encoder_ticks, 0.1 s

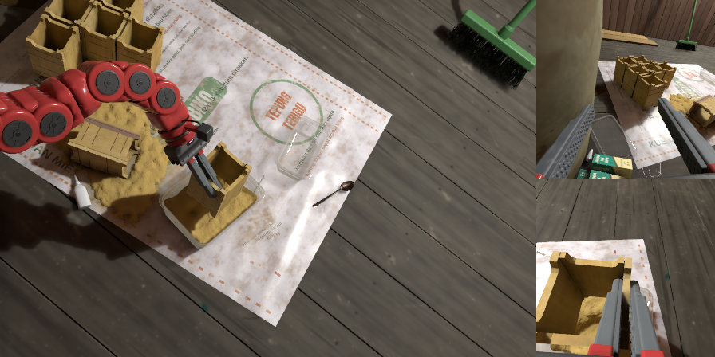R joints 49 4 15 19 -19 -28 -96, 78 -683 219, -56 -50 -66, -67 74 0, 8. L joints -12 -7 26 23 -45 15 -83, 453 32 282, 46 -84 -29, -80 -54 27, 80. Torso joints 184. Camera -341 -490 1255, 38 -27 -89, -14 -96 23
2603,2097,2220,2266,1835,1724,954,8,1912,1970,2340,2314,1534,2215,1107,80,184

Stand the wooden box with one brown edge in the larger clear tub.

2598,2100,2218,2258,1828,1731,966,0,1912,1970,2340,2314,1534,2215,1107,80,184
